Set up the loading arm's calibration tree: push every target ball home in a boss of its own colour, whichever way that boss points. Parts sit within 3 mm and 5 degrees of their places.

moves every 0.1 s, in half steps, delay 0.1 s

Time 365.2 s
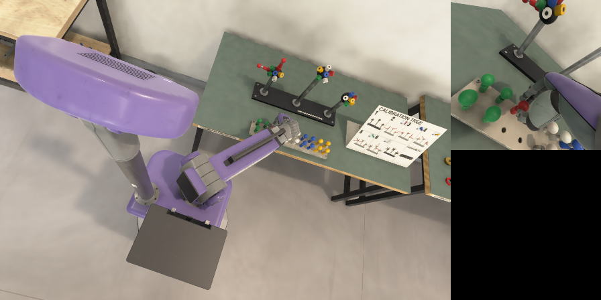C567 R628791395500600500525500597017t515531622i523562623m505563623r492529569l484530560e605735354

R500484500r500500496
R500476500t503527488i498487496m500485493r500500496l500501499
R501472498t503528488i498486496
R501468498t503528487r500500497
R500462500
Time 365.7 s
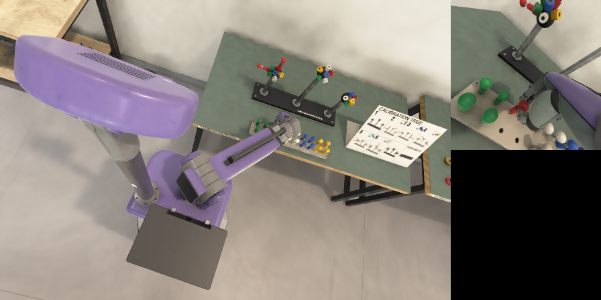C567 R628787395500600500525500597017t515531622i524562623m506563623r492528565l483531557e605731354

R501450503t503529486m499484492
R502434504t503529486i497485495m499483492
R504426505502500501500t503530486
R510422507502500504500i497484495
R525422509503500507500
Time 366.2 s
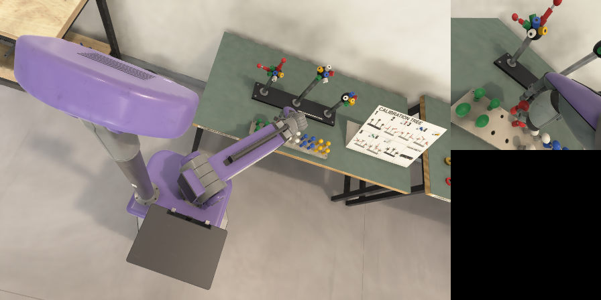C567 R629773396500600500525500597016t515532621i523562623m505563623r492528564l483531557e605720354

R543424514505500511500
R557428519507502514500
R565430521509502515500
R569430522509502515500
R573430524510502518500
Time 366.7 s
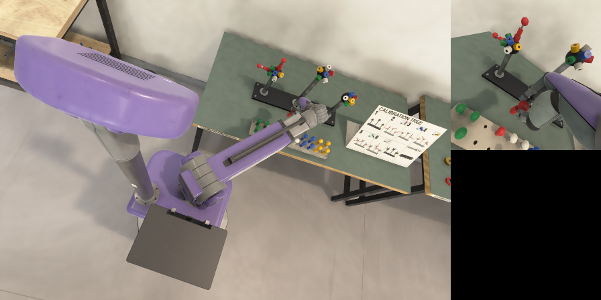C567 R640754400490599505526497597016t515532621i523562623m505563623r492528564l483531557e620705357

R573432524510502518500
R573432524511502519500
R571432523510502518500
R572434521510502518500
R565440521509500515500
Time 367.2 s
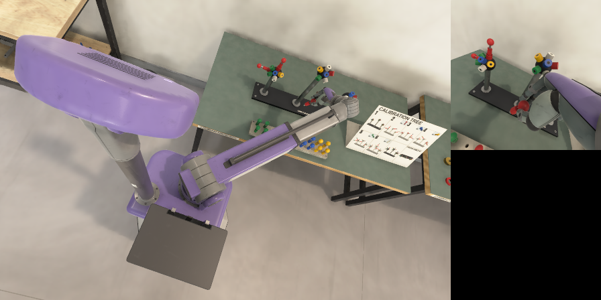C567 R658736407474596513528494596016t515532621i523562623m505563623r492528564l483531557e645693361

R556448517508500513500t502529486i498484495m500482491
R540460512506502509500
R527470506504502508500
R515482503
R506492502502500501500
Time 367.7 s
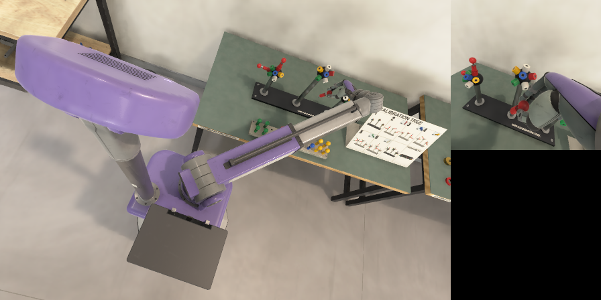C567 R671724411464591519529492595016t515531621i523562623m506563623r492528564l483531557e662685364

hold
hold
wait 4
R496498499
hold
B500499500
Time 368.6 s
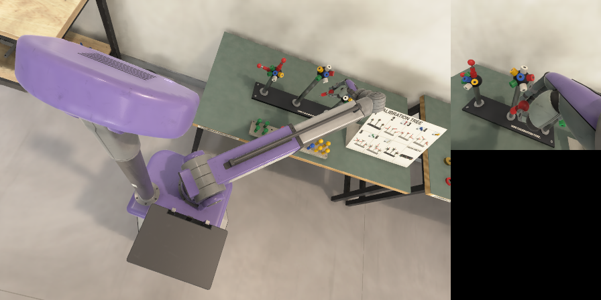C567 R672723412463591519529491595016t515531621i524562623m506563623r492528564l483531557e663685364

R497498501 B500498500
R496498499 B500498500
R493498500 B500498500
R492498502 B500497500
R493498503 B500497500
